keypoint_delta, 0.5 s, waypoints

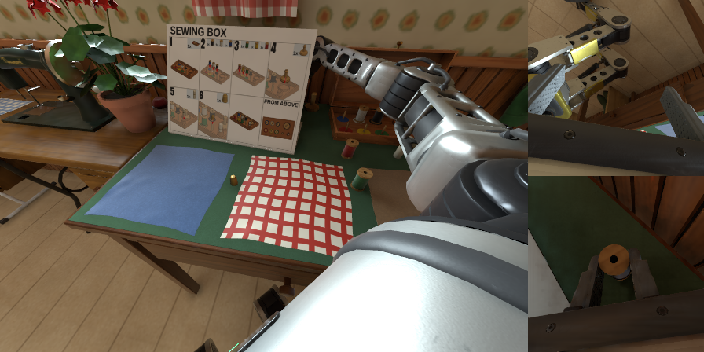R 56 263 697, -52 71 47, 66 0 75, 29. L -360 211 -149, 35 93 14, -37 0 93, 110. Base. Head -35 46. Camera 1104, 0 72 69, 100 0 0

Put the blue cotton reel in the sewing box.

R553461457504499505498499498 L500500499499500501501500502 B500500500
